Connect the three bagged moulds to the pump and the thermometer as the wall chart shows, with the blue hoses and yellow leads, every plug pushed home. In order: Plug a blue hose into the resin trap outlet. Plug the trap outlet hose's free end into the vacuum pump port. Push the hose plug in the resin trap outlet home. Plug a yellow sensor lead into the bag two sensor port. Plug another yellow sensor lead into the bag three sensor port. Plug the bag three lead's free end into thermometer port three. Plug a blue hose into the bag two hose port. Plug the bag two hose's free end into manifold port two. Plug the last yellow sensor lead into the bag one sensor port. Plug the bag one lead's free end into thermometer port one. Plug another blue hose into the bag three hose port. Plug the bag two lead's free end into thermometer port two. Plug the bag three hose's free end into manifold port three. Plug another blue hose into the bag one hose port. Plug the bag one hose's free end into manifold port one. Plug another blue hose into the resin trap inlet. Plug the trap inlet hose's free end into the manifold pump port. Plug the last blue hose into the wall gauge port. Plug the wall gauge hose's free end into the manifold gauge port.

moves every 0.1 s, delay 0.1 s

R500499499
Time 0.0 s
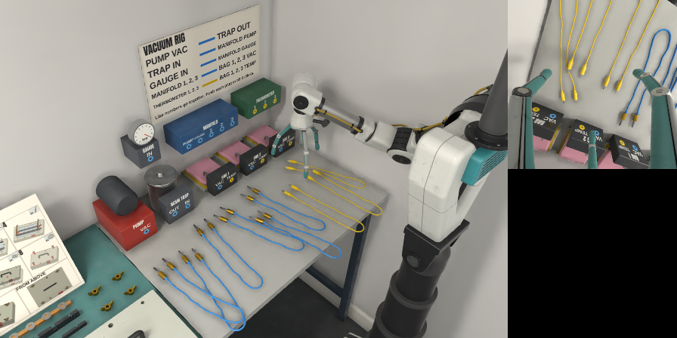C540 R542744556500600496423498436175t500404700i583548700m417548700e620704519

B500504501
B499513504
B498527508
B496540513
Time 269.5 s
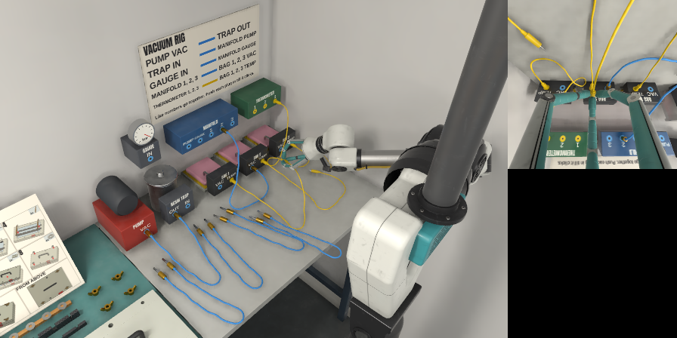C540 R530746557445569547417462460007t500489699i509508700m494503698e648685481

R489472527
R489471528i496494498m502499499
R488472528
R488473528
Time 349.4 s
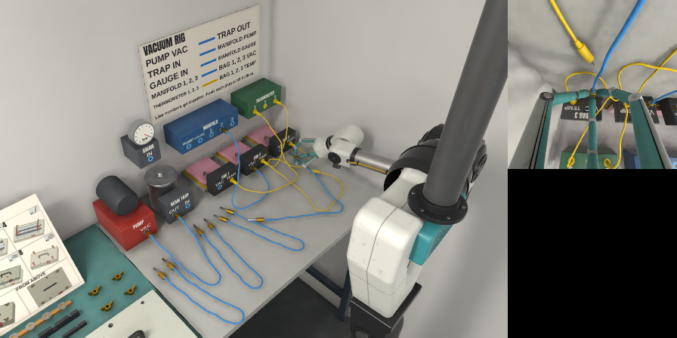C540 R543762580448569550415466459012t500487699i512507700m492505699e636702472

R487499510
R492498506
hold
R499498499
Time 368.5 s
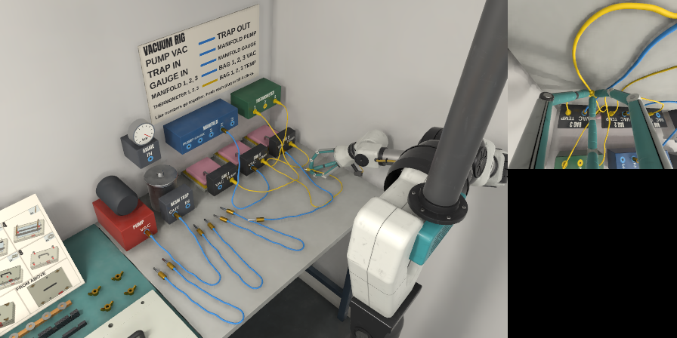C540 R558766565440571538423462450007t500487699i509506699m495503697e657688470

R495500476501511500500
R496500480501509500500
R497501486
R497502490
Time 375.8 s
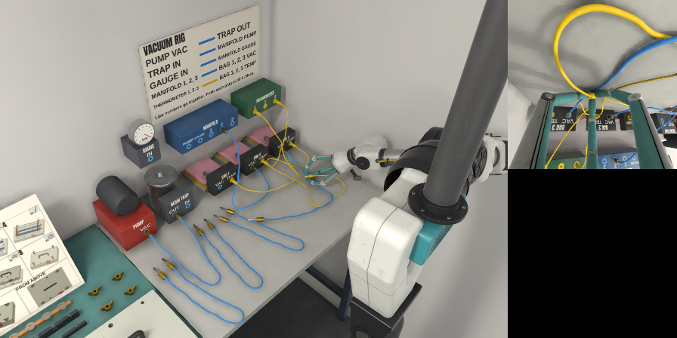C540 R554769558435570529431462438007t500490698i509506698m492504698e658680476

hold
Rt500505498i492495497m507497498
Rt500506498m507496498
hold
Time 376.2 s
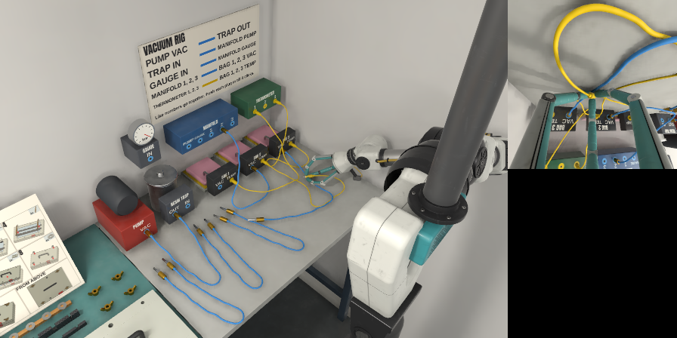C540 R554769558435570529431462438007t500491699i509506698m492504698e658680476

Ri491495497m508496497
Ri491494497
Rt500506498
hold
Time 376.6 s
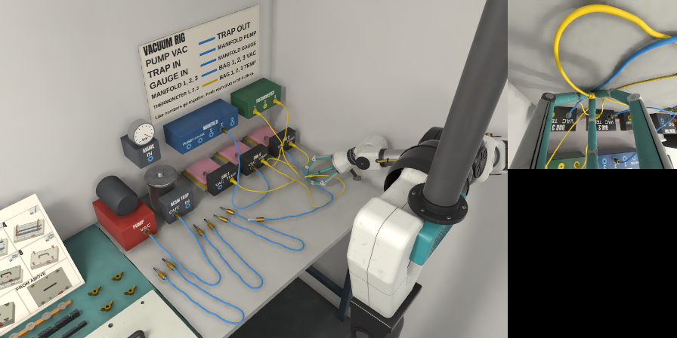C540 R554769558435570529431462438007t500491698i509506699m492504698e658680476

hold
R499496497
R499493497
R499489497500501500500
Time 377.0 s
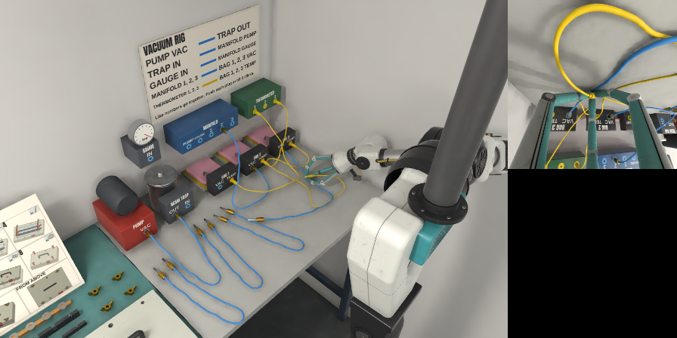C540 R554768558435570529431462438006t500491698i509506699m492504698e658680476

R499486497500502500500
R497484497500505500500
R497485497500508500500
R498486499500508500500
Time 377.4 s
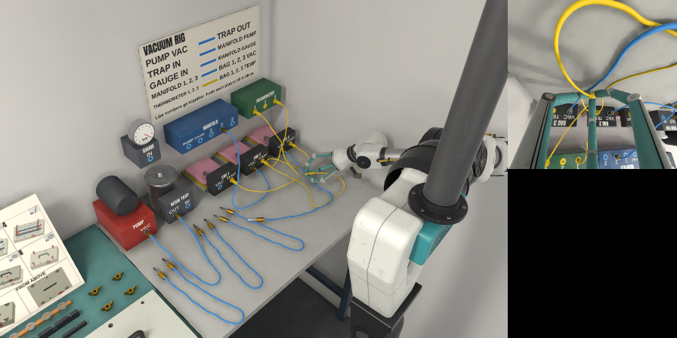C540 R554765558436570531429462441006t500491698i509506699m492504698e659680475

R499489500501507500500
hold
hold
hold
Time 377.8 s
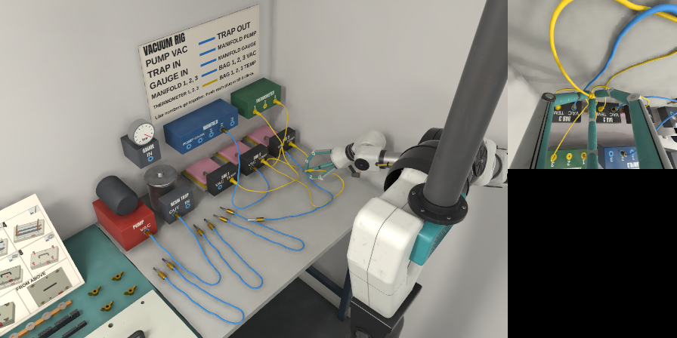C540 R554762558438570536425462446006t500491698i509506699m492504698e659685470

hold
R500493498
R499487498500501501500
R498481498501503502500
R497477500502505504500
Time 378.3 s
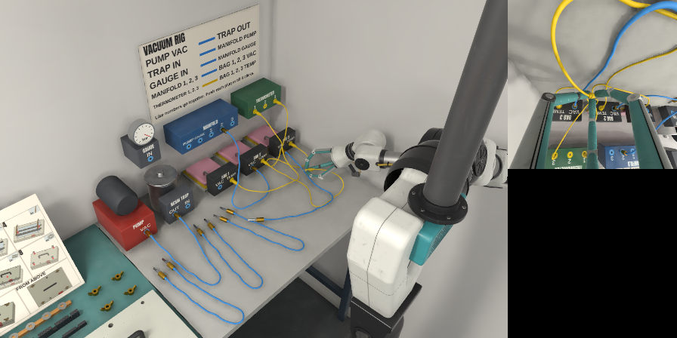C540 R554760559438570536425462446006t500491698i509506699m492504698e660685469

R494475503503507505500
R492473507504509506500
R489473511505510506500
R487472515505510506500
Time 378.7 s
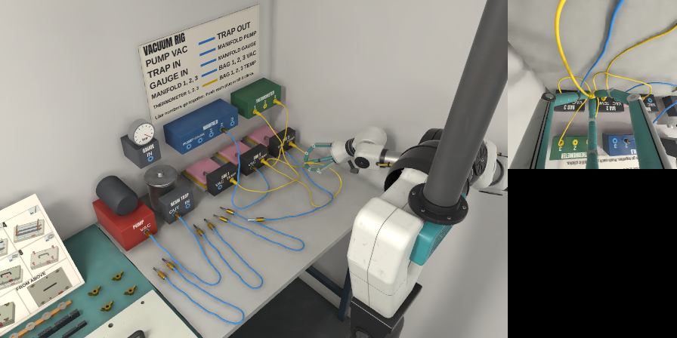C540 R552753560438566542423459450006t500491698i509506699m492504698e659689465

R485473517505510506500
R484474518504509507500
R484477518504509507500
R485477518504509506500
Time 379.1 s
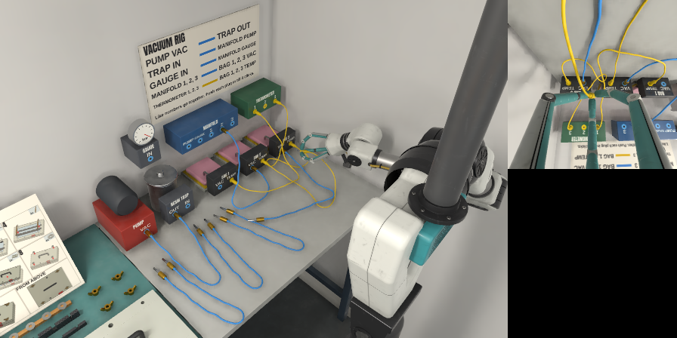C540 R547744566439559552421456457006t500491698i509506699m492504698e653698462

R485477518504508505500
R485476518504507505500
R486477519504507504500
R486477520503506504500
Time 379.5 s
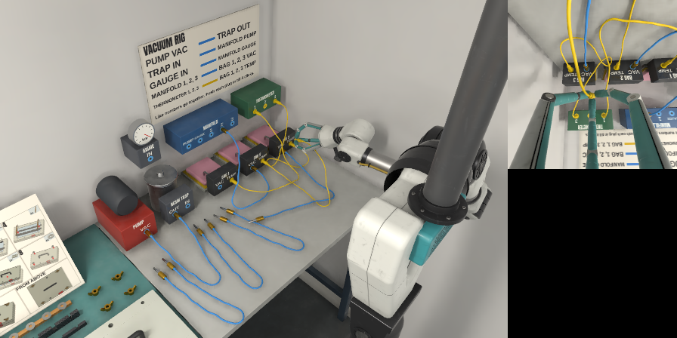C540 R542737573440553560420453462006t500491698i509506699m492504698e644705461

R485477521503506504500e471510509
R485478522503506504500e470509510
R484481522503506504500e467510510
R483483523503506504500
